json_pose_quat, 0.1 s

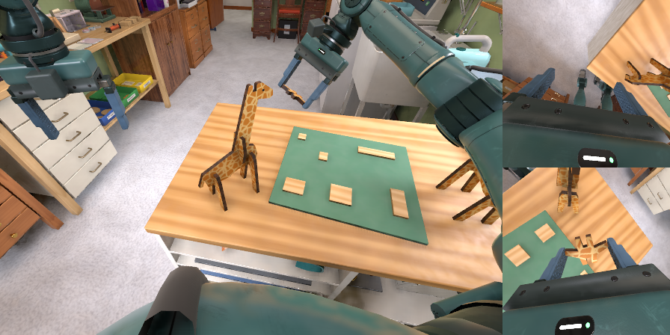R 588 -261 1065, 4 53 -85, 81 49 34, 75. L 513 182 1095, 0 0 -100, 0 -100 0, 110. Base. Camera 108 -20 1336, 68 -18 -72, -25 -97 0
{"right": {"position": [0.588, -0.261, 1.065], "rotation": [0.108, -0.439, -0.856, -0.252], "gripper": 0.075}, "left": {"position": [0.513, 0.182, 1.095], "rotation": [0.000, 1.000, 0.001, 0.000], "gripper": 0.110}, "base": [0.000, 0.000, 0.000]}

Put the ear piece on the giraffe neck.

{"right": {"position": [0.588, -0.233, 1.103], "rotation": [0.168, -0.454, -0.822, -0.299], "gripper": 0.065}, "left": {"position": [0.513, 0.182, 1.096]}}
